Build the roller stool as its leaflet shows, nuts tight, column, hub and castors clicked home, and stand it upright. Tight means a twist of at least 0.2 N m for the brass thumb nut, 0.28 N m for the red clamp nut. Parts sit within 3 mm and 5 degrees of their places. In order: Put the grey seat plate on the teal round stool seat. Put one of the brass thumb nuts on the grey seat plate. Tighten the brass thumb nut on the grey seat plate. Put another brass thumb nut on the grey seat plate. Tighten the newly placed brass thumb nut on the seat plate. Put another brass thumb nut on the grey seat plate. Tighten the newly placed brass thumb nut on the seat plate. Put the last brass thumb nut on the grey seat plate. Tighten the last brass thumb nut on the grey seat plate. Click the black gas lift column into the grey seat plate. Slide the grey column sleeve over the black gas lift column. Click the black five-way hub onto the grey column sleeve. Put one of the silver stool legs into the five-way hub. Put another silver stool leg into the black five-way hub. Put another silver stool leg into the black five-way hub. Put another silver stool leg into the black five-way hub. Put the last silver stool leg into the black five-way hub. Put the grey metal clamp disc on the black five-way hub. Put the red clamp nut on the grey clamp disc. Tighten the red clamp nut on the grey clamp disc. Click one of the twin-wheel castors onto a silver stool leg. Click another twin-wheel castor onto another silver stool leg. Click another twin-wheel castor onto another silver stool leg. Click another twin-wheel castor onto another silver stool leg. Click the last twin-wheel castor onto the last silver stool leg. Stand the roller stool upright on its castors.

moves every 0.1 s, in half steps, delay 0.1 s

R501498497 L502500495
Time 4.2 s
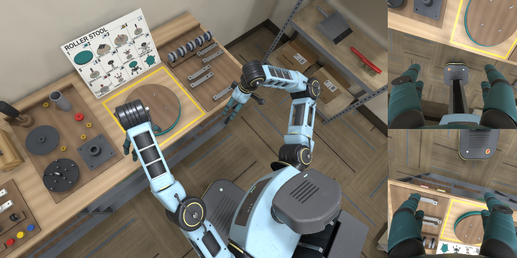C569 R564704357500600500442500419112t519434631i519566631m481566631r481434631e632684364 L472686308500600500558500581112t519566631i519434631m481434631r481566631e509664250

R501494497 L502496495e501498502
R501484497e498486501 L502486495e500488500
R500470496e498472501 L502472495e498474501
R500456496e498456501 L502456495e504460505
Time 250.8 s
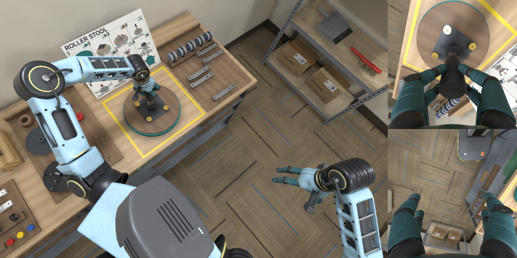C569 R596669268500600500414500552112t519434631i519566631m481566631r481434631e609648200 L468718376506599515406501535019t520517629i519482630m481480630r481521630e415624324

Lt500505500i500496500m500496500r500505500
Lt499514501i500486500m500487500r500513500
Lt499515501i500485500m500486499r500514500
Lt499510501i500489501m500490500r500509500
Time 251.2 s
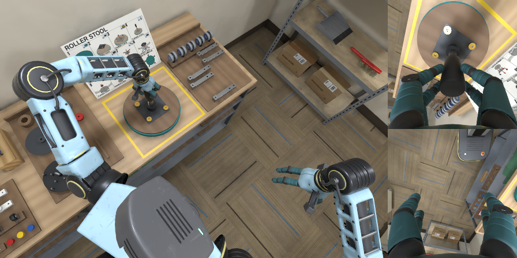C569 R596669268500600500414500552112t519434631i519566631m481566631r481434631e609648200 L468716376507599515406501535038t520527630i519473630m481471631r481529631e414624324

Lm500497500r500503500
hold
hold
hold
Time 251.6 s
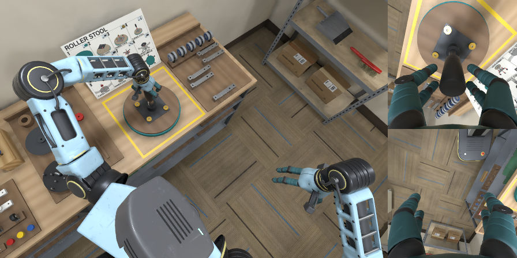C569 R596669268500600500414500552112t519434631i519566631m481566631r481434631e609648200 L468717376507599515406501535053t519534631i519465631m481466631r481535631e415624324

hold
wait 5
L498488501
L497472499t500503500i500497500m500497500r500502500
L497446499
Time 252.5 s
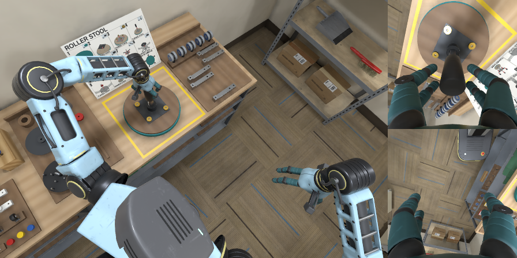C569 R596669268500600500414500552112t519434631i519566631m481566631r481434631e609648200 L468716376507599515406501535053t519534631i519465631m481466631r481535631e414624324

L495424498
L476412499498500501500i500499500
L448414499496500501500
L406438501494500502500
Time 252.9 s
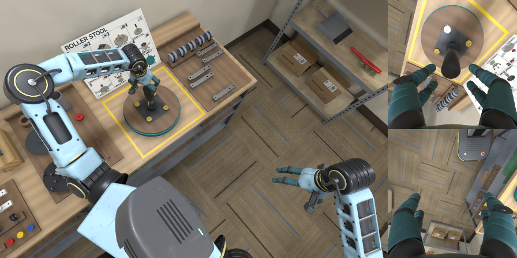C569 R596669268500600500414500552112t519434631i519566631m481566631r481434631e609648200 L465702376507599514406501535058t519537631i519463631m481463631r481537631e409621318

L368466503495500504500
L344490502495500504500
L335500501493500505500
L334504499493502505500
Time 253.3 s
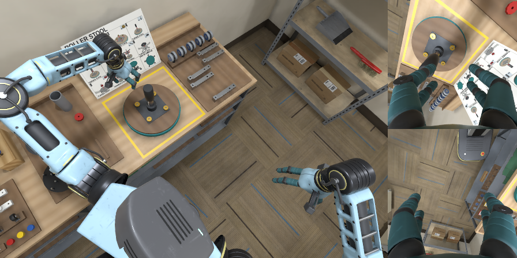C569 R596669268500600500414500552112t519434631i519566631m481566631r481434631e609648200 L441697377506599512407502535058t519537631i519463631m481463631r481537631e395626309

L334506499493502505500
L337512500493500505500
L338522499494500507500
L341534500494500507500
